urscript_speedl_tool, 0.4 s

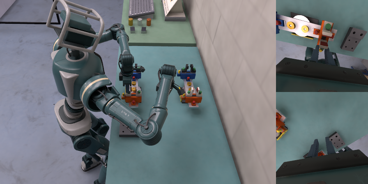R 147 886 815, -1 100 0, -45 -1 -89, 24. L -46 948 978, 0 100 0, 1 0 -100, 19. Base. Camera 1110, 1 70 71, 100 -2 0

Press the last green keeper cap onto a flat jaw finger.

speedl(in_tool([0.000, 0.000, 0.000, 0.00, 0.00, 0.00]), a=5) # right
rq_move(199) # right
speedl(in_tool([0.000, 0.000, 0.012, 0.00, 0.00, 0.00]), a=5) # left
rq_move(195) # left
set_base([0.000, 0.000, 0.000])
